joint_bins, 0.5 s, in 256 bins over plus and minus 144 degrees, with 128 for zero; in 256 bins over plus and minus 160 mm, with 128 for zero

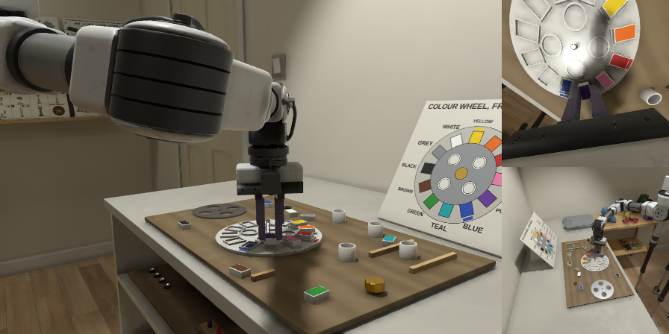R joints 71 81 -98 123 78 -88 -11, 633 -56 48, 0 0 -100, 90 -44 0, 18. Torso joints 653. Base. Camera 285 -664 273, 45 88 -15, 89 -46 -3

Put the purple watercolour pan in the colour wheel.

128 128 128 128 128 128 128 0 128 128 128 128
